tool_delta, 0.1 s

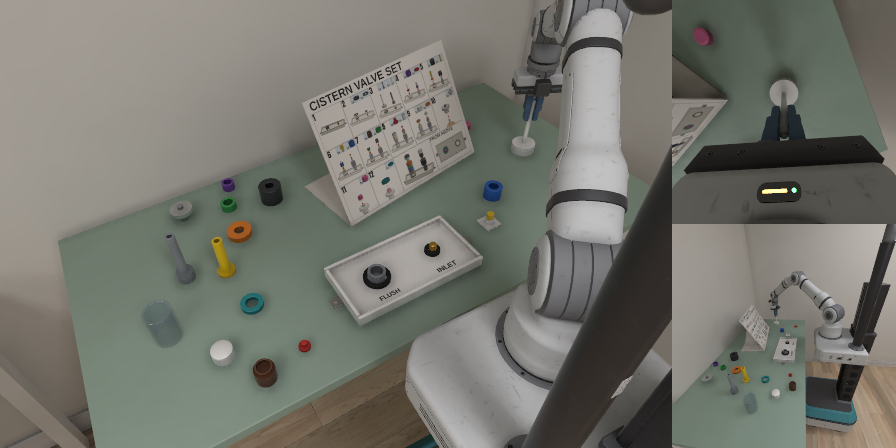R 440 719 1081, 0 100 0, 100 0 -3, 9. Base. Camera 1627, -5 70 71, 100 7 0

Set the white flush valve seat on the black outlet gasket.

R500499490500500499491 B500500500
